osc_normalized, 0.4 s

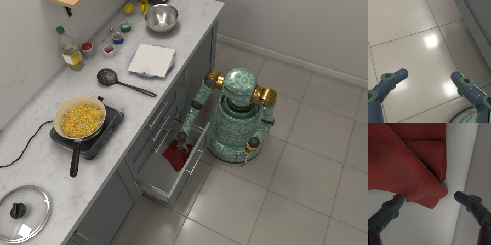R 419 -242 303, 7 1 -100, -8 100 0, 46, tips 0 -29 97, 0 28 97. L 417 151 464, 60 -25 -76, -39 -92 0, 40, tips 0 25 97, 0 -25 97. Camera 1258 266 2193, -47 -27 -84, -45 89 -3

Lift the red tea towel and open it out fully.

[0.046, -0.059, -0.186, -0.012, -0.057, 0.539, -0.13, 0.000, 0.000, 0.000, 0.000, 0.000, 0.000, 0.000, 0.000, 0.000, 0.000, 0.000, 0.000, 0.03, 0.000, 0.000, 0.000, 0.000, 0.000, 0.000]
